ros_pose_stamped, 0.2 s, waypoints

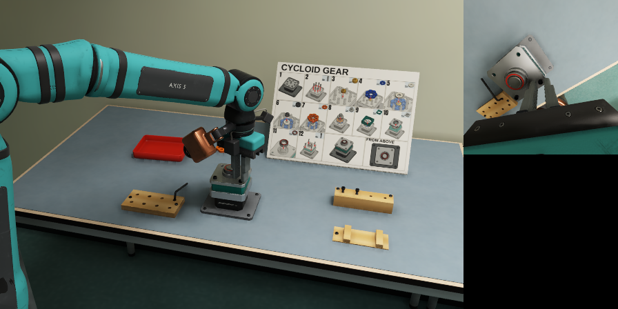R 504 -421 119, 0 0 -100, -49 -87 0, 15. Camera -499 -557 749, 86 14 -49, 15 -99 -1
pose: {position: {x: 0.5042, y: -0.4213, z: 0.1186}, orientation: {x: 0.967, y: -0.253, z: 0.001, w: 0.002}}
gripper: {position: 0.0149}

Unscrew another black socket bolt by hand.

pose: {position: {x: 0.5040, y: -0.4211, z: 0.1174}, orientation: {x: 0.963, y: -0.270, z: 0.000, w: 0.001}}
